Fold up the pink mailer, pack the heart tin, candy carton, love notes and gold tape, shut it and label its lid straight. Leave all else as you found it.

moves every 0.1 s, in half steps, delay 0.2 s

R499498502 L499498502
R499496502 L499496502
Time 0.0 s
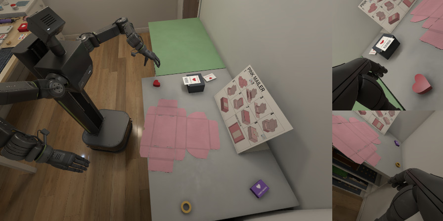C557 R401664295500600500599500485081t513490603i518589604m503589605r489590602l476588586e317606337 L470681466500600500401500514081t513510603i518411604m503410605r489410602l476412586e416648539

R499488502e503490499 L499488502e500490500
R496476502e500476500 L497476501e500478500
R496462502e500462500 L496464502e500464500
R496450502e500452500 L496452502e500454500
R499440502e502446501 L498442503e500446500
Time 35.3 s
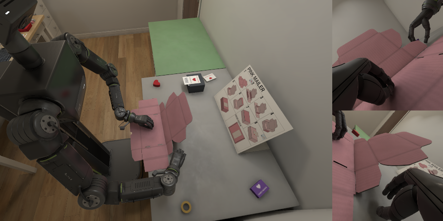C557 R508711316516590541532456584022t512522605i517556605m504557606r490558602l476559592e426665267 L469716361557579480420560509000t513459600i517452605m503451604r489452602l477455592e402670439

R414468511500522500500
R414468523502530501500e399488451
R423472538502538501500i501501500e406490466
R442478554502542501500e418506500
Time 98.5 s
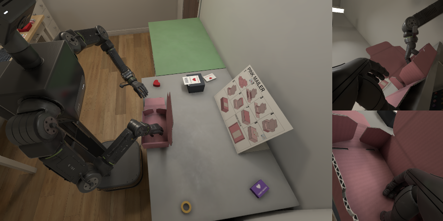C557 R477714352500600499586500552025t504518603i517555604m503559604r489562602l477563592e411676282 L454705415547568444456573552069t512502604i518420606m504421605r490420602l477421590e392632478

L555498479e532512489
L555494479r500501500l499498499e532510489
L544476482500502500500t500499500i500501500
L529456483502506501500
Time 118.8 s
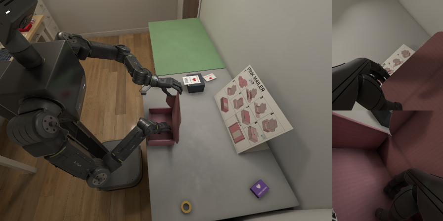C557 R489714354501600500586499552031t513518604i518564606m503560605r489561602l477563592e419675286 L507658380557582490419558513046t513489605i518431605m504431605r490431602l477429592e427646453

L448498494497502489500t500495500m500506500r500504500l500503500e471514513
L449496492497502489500t500491500m500511500r500509500l500508500e471512513
Ri500498500 L450494491498502487500t500496500m500505500r500505500l500504500e473512510
L451502492497502482500t500495500m499500500r500505500l500504500
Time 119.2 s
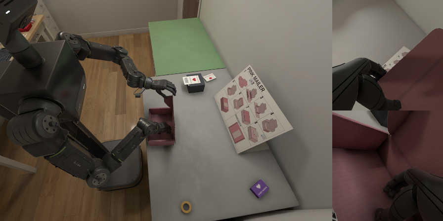C557 R489714354501600500586499552032t513518604i518563606m503562605r489561602l477563592e419675286 L500659380561578489423562513038t513485605i517432605m504436605r490436602l477435592e422650454

Ri500498500 L452510494497504475500t500495500m500498500r500505500l500505500
Ri500497500m500499500 L456520495494506468500r500501500l500505500
L461524495492508463500t500495500l500505500
Ri499496500 L489524496492510463500t500495500l500505500
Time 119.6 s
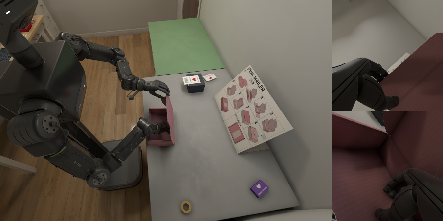C557 R489714355500600500586500552032t513518604i518563606m503561605r489561602l477563592e419675286 L492659379570570487431571513030t513477605i517432605m503438606r490442603l477442592e416653456

L518522497493510465500t500495500l500506500
Ri499495500m500501500 L545518499493508470500t500495500l500506500e498514485
Ri500495499 L558516500493506473500t500495500i500501500l500506500
Ri500495499 L564522502494506475500t500495500i500501500l500506500
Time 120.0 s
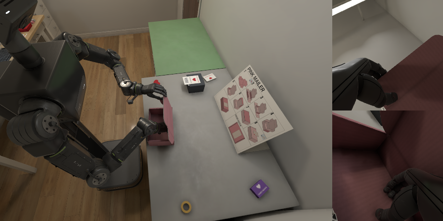C557 R489714355501600500586499552031t512518604i517563606m503560605r489561602l477563592e419675286 L491662378582554480448584512025t513472605i517430605m504438606r490442602l477449592e407657456

Ri500495499 L564528502494506475500t500497499m500501499r500498500l500503500
L564538502495506478500t501490496i500511500m500504499l500485500
Ri500499500m500499500 L563546503495506478500t502481491i500523499m500508498r500499500
Rt501489501i500502500 L557550502495504478500t502476487i499530497m500509497r500502499
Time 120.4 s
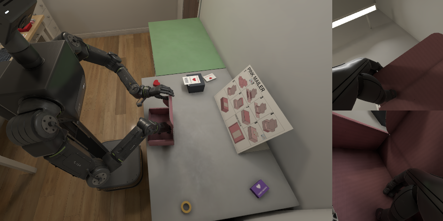C557 R489714354500600500586500552029t512519604i517558605m503562605r489561602l477563592e419675286 L502664378588539475462592510024t513467605i518423604m504439605r490441602l477454592e409660452

Ri500503500m500498500 L546550502495504478500t502481489i499520498m500506498r500503499
L523530500t501490494i499511498m500507498r500504499l500501499
Rt501489501m500498500 L500506500500500500500t501494497i500509498
Ri500501501 L477480500504496516500t500499499i500504499m500504499r500501500l500501500
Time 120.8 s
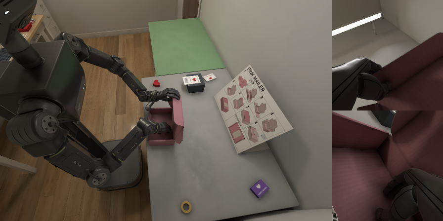C557 R489714354500600500586500552030t513518604i517560605m503562605r489561602l477563592e419675286 L510670379592526472475596508000t515448596i517438605m503440605r490441602l477438592e414662446

L461460500507494527500t500501500i500501500m500501500l500498501e463498531
L459448499510492534500t500502500i500499500m500499500r500499500l500497501e468492534
Ri501502501 L461442495509492538500t500500499i500501500m501500500r500499500l500499500
L451444492510492541500t499498499i501500500m500499500r500498500l500499500
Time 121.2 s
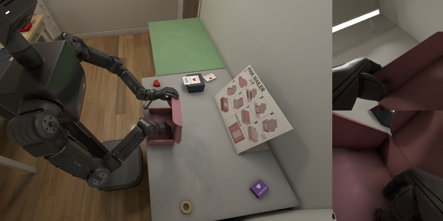C557 R489714354500600500586500552030t513518604i517560605m503560605r489561602l477563592e419675286 L507667379590535474466594509000t515451597i517438604m503441605r490442602l477439592e412662448

Rt500489501m500501500 L435452489511494544500t499498498i500499500m500498500r500498500l500498500
Ri500503500 L427478489514500546500t498514503i500492500m500492500r500492500l500492500
L431510491515508544500t498518505i500498500m500498500r500499500l500497500
L439544496516514543500t499523506i500494501m500495500r500495500l500495499
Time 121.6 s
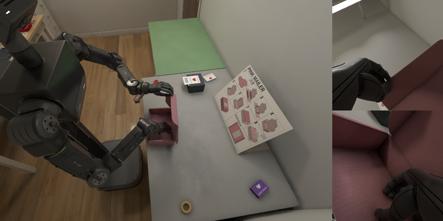C557 R489714354500600500586500551030t513517604i518560605m503561605r489561602l477563592e419675286 L498658378580557481444582511001t515452597i518436604m503439605r489439602l476436592e410659453

L446570500515520542500t499516504i500498501m500499500r500501500l500500499e496466537
Ri500503501 L452584502513522541500t500512502r500501500l500501500e495466535
L457586502511522539500t500508501r500503500l500504500
L468566502509516531500t500505501m500503500r500503500l500504500
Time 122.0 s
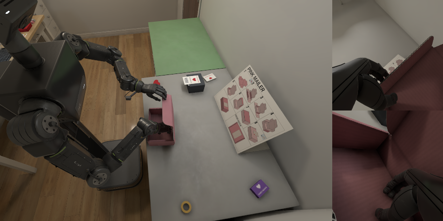C557 R489714354500600500586500551030t513518604i518560605m503561605r489561602l477563592e419675286 L487666378562576481428565523032t513475603i518429605m503432605r489435602l476432592e410653459

Ri501503501 L484542500t500503501i500502500m501505500r500504500
Li500503500
Lt500501500i500504500
Ri501504500 Li500504500
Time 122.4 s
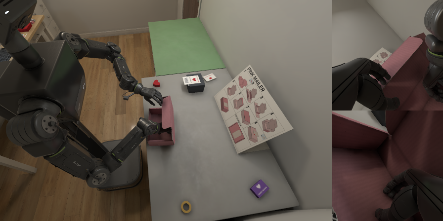C557 R489714354500600500586500551031t513517605i517560605m503561605r489561602l477563592e419675286 L482676378548586480421552533037t513482604i518431606m504434605r489438602l476436592e410649462

Rt500490500 Li500504500m500502500r500499500
Rt499491500 Li500504500m500503500
Li500504500
Ri500504501 L498498499
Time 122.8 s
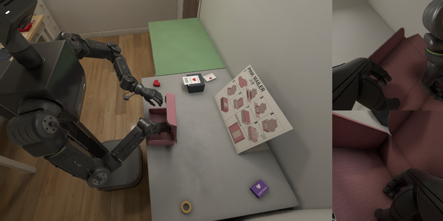C557 R489714354500600500586500551031t513517604i518561605m503561605r489561602l477563592e419675286 L482677378547586480421551533034t513482604i518436606m504436605r489439602l476436592e410649462

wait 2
Rt499492501
Rm500500501
hold
Rt499493501
Re490506505
Re475512522
Ri500504501e460518539
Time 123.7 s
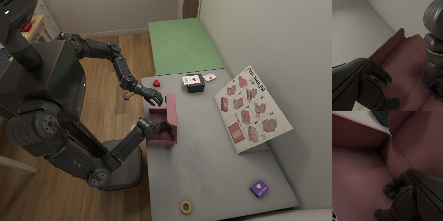C557 R489714354501600500586500551031t513517604i518561605m503561605r489561602l477563592e419675286 L482677378547586480421551533031t513482604i518439606m504438605r489438602l476436592e410649463

Re456518546
Rt499494501
hold
Rm501501500
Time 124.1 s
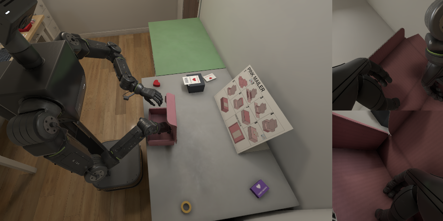C557 R489714354500600500586499552031t513517604i518561605m503561605r489561602l477563592e415677291 L482677378547586480421551533031t513482604i518439606m504438605r489438602l476436592e410649463

hold
hold
R486488492502508497500t500494501e487500487 L498530485506500513500
R476458486505512491500 L496562472511500528500
R468426476511512481500m499500500 L498584461515500537500
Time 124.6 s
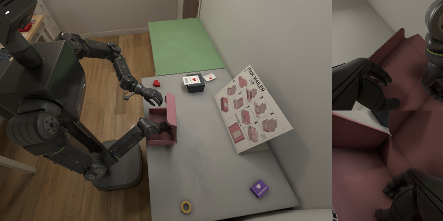C557 R489714354500600500586500552031t512517604i517561605m504561605r489561602l477563592e413678293 L482677378547586480421551533031t513482604i518439606m504438605r489438602l476436592e410649463

R461406467517508473500t500503499i500497499 L500590458517502541500
R465406453520502467500t501509499i500494499m500499500 L509592461517502541500e560512443
R475412441517496468500t500506499i500496499m500498500r500499500l500499500 L520594463519500542500e566508437
R496430421512488477500t500506499i500497500l500498500 L531596468518500539500e566506433
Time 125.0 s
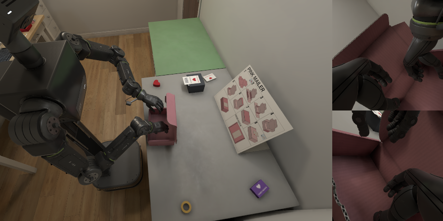C557 R485705351509599505588490546038t512513605i518564606m503562605r489561602l477563592e406678288 L482689373531594487413534536031t513482604i518439606m504438605r489438602l476436592e416653456

R519446402507480488500t500511498i500495499m500496499r500498500l500497500 L535592470518500536500
R540460384502474497500t500502500i500499500m500499500l500498500 L525580478511500528500
R551466377500472500500t500506499i500497500m500498500r500498500l500498500 L514564485506500518500
R553470373499472502500t500499500i500500501m500500501 L507550492
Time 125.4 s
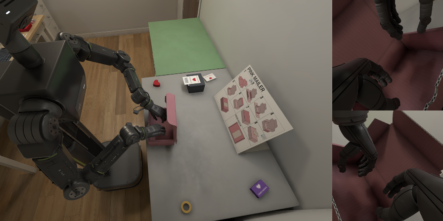C557 R484692340522597514583474549024t513522604i518558605m503559605r489560602l477562592e401674272 L485706368508600497408508538031t513482604i518439606m504438605r489438602l476436592e427654445

R552472379499472502500t500497501m500499500 L501540498
R551480400507474497500i500501500 L499528502
R555490424512476491500t500496501i500501500m500501500
R557500452522478483500m500501500e522464476 L498528503502500501500t501497500i500501500
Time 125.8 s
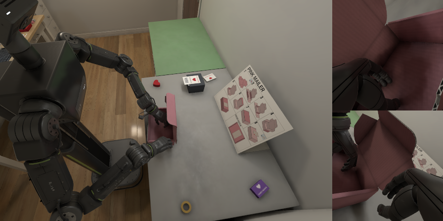C557 R492688319519597517574475563020t513524604i518557606m503558605r489558602l477560592e410657250 L487714366500600499408500539031t512483604i517440605m504438605r489438602l476436592e429655440

R557508471528480477500i500501500r500501500l500501500e512502503 Lt501492500i500503500m500502500
R553512485533480473500t500499500i500501500e505538531 Lt501487498i500506499m500503500
R550514491533482473500t500499500i500502500m500501500r500502500l500502500e502562555 Lt502484497i500506499
R549512492534482471500t500499500r500501500e508572572 Lt502485497
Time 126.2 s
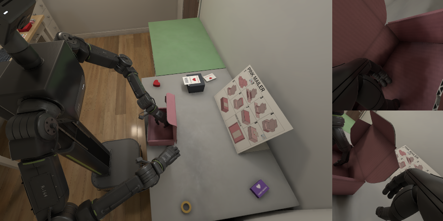C557 R501687309523593529562462569025t513521605i518558606m503558605r490558602l477560592e415648243 L488714365500600499408500539031t512484604i517441605m504439605r489438602l476436592e430655439

R545512495533482473500 Lt502488498i501505499
R534508497524486479500 Lt501491499i501504500
Lt500498500i501501500
Lt500500501m499498501
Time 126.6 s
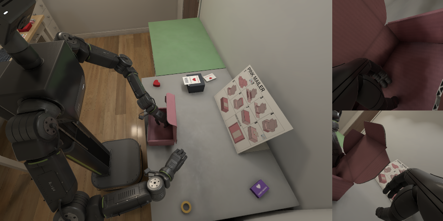C557 R509688308532581549547441566027t513520605i518560606m503559605r489560602l477562592e416659254 L488714365500600499408501539023t513477603i517441604m504442604r489438602l476436592e429656439

R502500501501500498500 Lt500502501i500499501
Lt500503501
Lm500498501
Lt500504501i501499501
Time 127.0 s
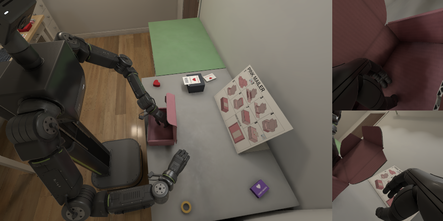C557 R512689308535576555541435564027t513520605i518560606m503559605r489560602l477562592e418662258 L488714365500600499408501539022t513477603i517441604m504442604r489438602l476436592e429656439

Li501498501m500497501
R501500503 Lt500504502
R502502504
Lt500505502
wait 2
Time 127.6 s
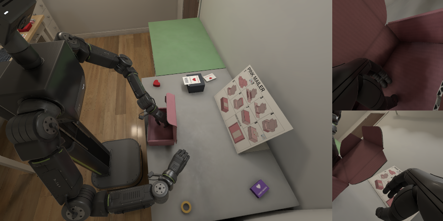C557 R512689308535576555541435564027t513520605i518560606m503559605r489560602l477562592e417662258 L488714365500600499408501539022t513476603i517441604m504441604r489438602l476436592e429656439

R503496530500502500500
R502492559501502498500
R499490574501504498500
R492492572
R474496547501504498500
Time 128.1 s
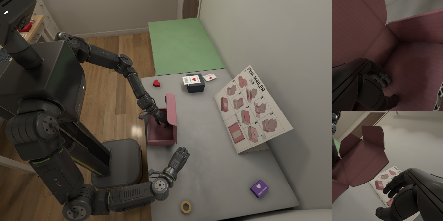C557 R512688312535576555541435563027t513520605i518560606m503559605r489560602l477562592e418663259 L488714365500600499408501539023t513477603i517441604m503441604r489438602l476436592e429656439

R452500522e456500483
R430504507500506500500e436494471
R420506508499508502500e427490466
R423506526495510504500e444480461
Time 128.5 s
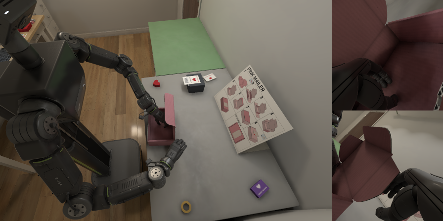C557 R508687321537575554542434562027t513520605i518560606m503559605r489560602l477562592e415664259 L488714365500600499408501539023t513477603i517442604m503441604r489438602l476436592e429656439

R438504549491512506500e478468459
R464494567490514508500e508478475
R490482578490516508500e507522527
R514476578492524509500
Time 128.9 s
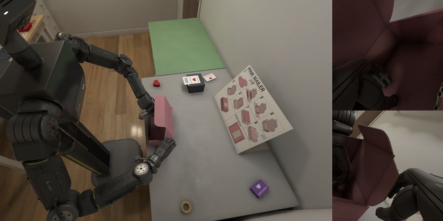C557 R496688324539577550547437561027t513520605i517560605m503559605r489560602l477562592e405661253 L488714365500600499408501539023t513477603i517442604m503441604r489438602l476436592e429656439

R532474571490536508500
R538480560492544509500i502508501
R540490545492548509500l500499500
R527496528492546509500e476546640
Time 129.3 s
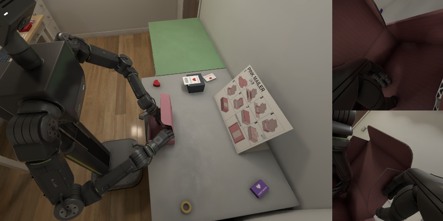C557 R496686335541582541558442557024t513520605i517556605m503556605r489560602l477562592e404669263 L488714365500600500408500539023t511478603i517442604m503441604r489438602l476436592e429655440

R510498511492538509500t500502500i500499500m500501501r500498500l500498500e474526597
R475496480492524509500t500505499l500498500e463508527
R443492447493508512500t501511498i499495500m500498500r500498500e450492463
R437480415494502510500t500501500i499498500m500499500e448478424
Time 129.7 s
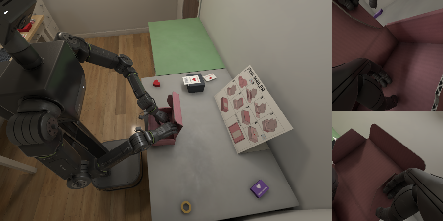C557 R500684341545585527574448543026t513520605i518560605m503557605r489559602l477561592e400678287 L488714365500600499408501539023t512477603i517441605m504440604r489438602l476436592e429655439

R448470401495502509500t500497501e456470415
R469474423m500501500e473476437
R488486458498502503500e488486465
Rt500499500e498494487
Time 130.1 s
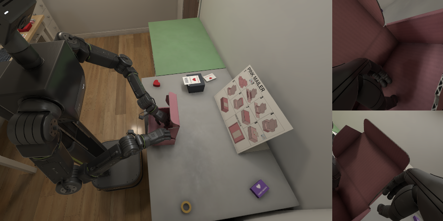C557 R491681329542588522578453541019t513524604i517556605m503556605r490558602l477559592e392676278 L488714365500600499408501539023t512477603i517441605m504440604r489438602l476436592e429656439

hold
hold
hold
hold
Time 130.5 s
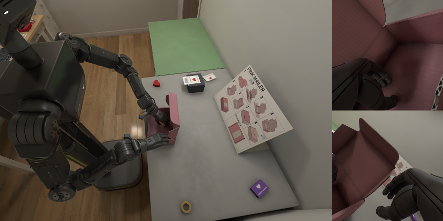C557 R489679324541589521579454541023t513522605i517557605m503557605r490558602l477559592e390674273 L488714365500600499408501539023t512477603i517441605m503440604r489438602l476436592e429656439

hold
R503502499
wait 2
R503502499 L493496503499500495500
L491464504497500486500
L485426505491500476500e477494538
L480396506487500467500e472488551
L473386514485502463500t500502500i500499500m500499500r500499500e468482558
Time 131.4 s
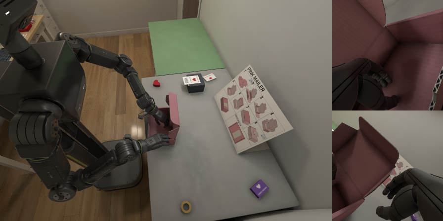C557 R490680323540589521579454541023t513522605i517557605m503557605r490558602l477559592e390674273 L487713366503600499408503539027t513480604i518440605m503439605r489438602l476436592e428656441

L471386525487506464500i500498500l501499500
L473390537493510470500t500508500i500492500m500493500r500493500l501494500
L474394550498516473500t500502500i500498500m500498500r500498500l500498500
L477402565502518478500t500506500i500494500m500494500r500494500l500494500
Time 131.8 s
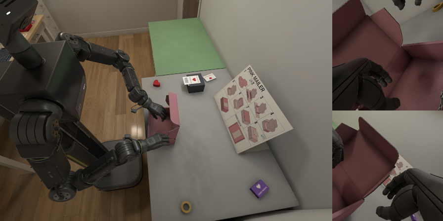C557 R490679323541589521579454541023t513522605i517557605m503557605r490558602l477559592e390674273 L484695367522597491411524539031t513483605i518439605m503438605r489438602l477436592e423653450

L475410581506518483500t500502500i500499500m500498500r500499500l500499500
L473424596510514487500t500507500i500493500m500493500r500493500l500493500
L473434607512510491500t500511500i500489500m500489500r500489500l500491498
L473450619514506497500t500514500i500486500m500487500r500487500l500489497e425398581
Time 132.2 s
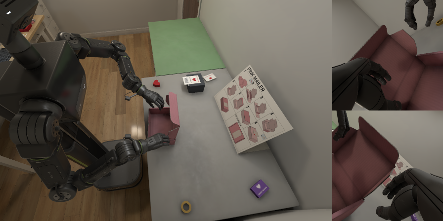C557 R490679324541589521579454541023t513522605i517557605m503557605r490558602l477559592e390674273 L481679377534593489419535547043t513488605i518433605m503433605r489432602l477430592e417644463

L474466624511502502500
L475484627509498508500
L478500629505496510500
L486520624504490512500
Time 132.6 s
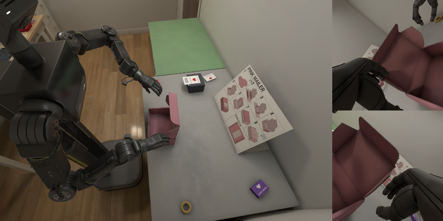C557 R490679324541589521579454541023t513522605i517557605m503557605r490558602l477559592e390674273 L477670397536593494422534553070t513502605i518419605m503420605r489420602l477420590e405628476

L499536618503486514500
L507548612503482514500
L513556610503480514500
L511566609503478514500
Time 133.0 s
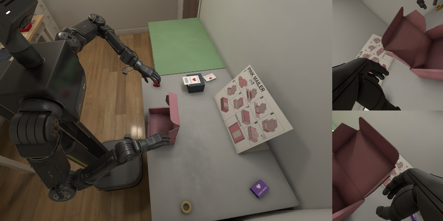C557 R490679324541589521579454541023t513522605i517557605m503557605r490558602l477559592e390674273 L475672418530595498418527550072t513503605i518418605m503419605r489419602l477418589e392617482

L510574607506478513500
L510576604506476513500
L509572597506478513500
L505550569
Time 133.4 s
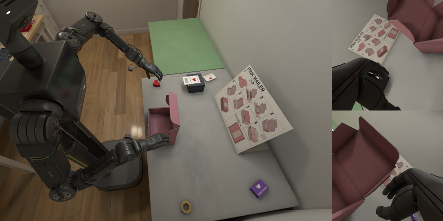C557 R490679324541589521579454541023t513522605i517557605m503557605r490558602l477559592e390674273 L477683437522597503410519540072t513503605i518418605m503419605r489419602l477418589e389615483

L503526534504492505500
hold
hold
hold
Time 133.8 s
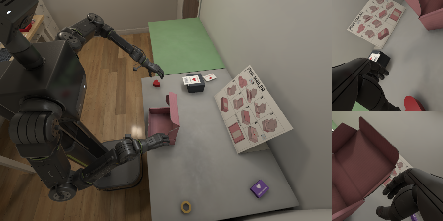C557 R490679324541589521579454541023t513522605i517557605m503557605r490558602l477559592e390674273 L478693450516598507406513532072t513503605i518418605m503419605r489419602l477418589e390617483

hold
hold
L498532508494498510500
L497564517490494520500
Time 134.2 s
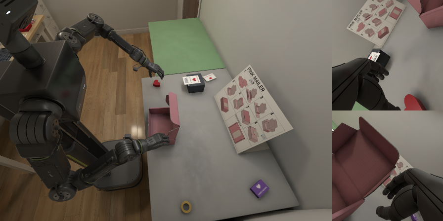C557 R490679324541589521579454541023t513522605i517557605m503557605r490558602l477559592e390674273 L478693450516598508406513531072t513503605i518418605m503419605r489419602l477418589e390617482

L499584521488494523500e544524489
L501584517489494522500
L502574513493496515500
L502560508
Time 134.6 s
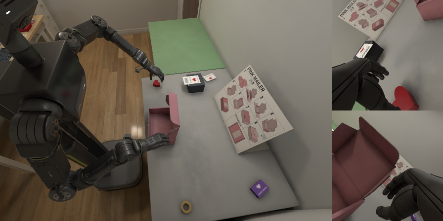C557 R490679324541589521579454541023t513522605i517557605m503557605r490558602l477559592e390674273 L477704453505600502404505528072t513503605i518418605m503419605r489419602l477418589e394620481

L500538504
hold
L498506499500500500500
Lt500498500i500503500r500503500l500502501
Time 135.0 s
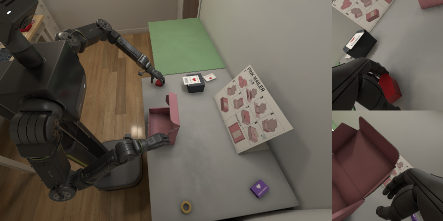C557 R490679324541589521579454541023t513522605i517557605m503557605r490558602l477559592e390674273 L478713454500600500404500527073t513503605i518418605m503418605r489419602l477418589e399624479

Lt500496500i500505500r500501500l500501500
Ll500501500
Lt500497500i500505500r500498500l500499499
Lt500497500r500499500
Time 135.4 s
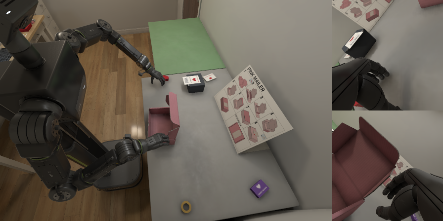C557 R490679324541589521579454541023t513522605i517557605m503557605r490558602l477559592e390674273 L478714454500600500404500527068t513501605i518422605m503418605r489420602l477420590e400624479

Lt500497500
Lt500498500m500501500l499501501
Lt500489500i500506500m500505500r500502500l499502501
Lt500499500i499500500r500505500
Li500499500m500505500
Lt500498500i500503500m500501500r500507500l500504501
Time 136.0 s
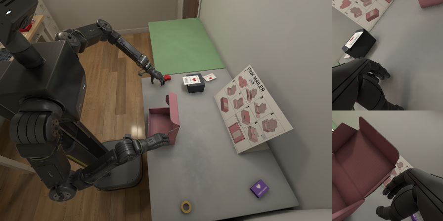C557 R490679324541589521579454541023t513522605i517557605m503557605r490558602l477559592e390674273 L478714454500600500404500527059t513495605i518427605m503420605r489419602l477422591e400624479

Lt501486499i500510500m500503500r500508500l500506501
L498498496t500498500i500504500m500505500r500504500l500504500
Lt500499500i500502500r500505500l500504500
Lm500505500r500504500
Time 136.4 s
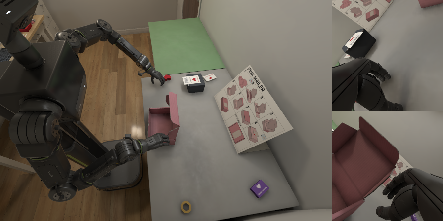C557 R490679324541589521579454541023t513522605i517557605m503557605r490558602l477559592e390674273 L478714454500600500404500527049t513490605i518432606m503424605r489427602l477427592e400624479

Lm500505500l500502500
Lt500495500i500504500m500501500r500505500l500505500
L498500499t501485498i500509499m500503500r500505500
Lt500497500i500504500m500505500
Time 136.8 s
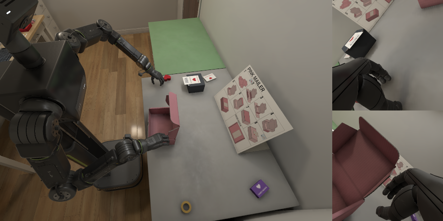C557 R490679324541589521579454541023t513522605i517557605m503557605r490558602l477559592e390674273 L478714454500600500404500527044t513489605i518434606m503431605r489432602l477431592e400624479

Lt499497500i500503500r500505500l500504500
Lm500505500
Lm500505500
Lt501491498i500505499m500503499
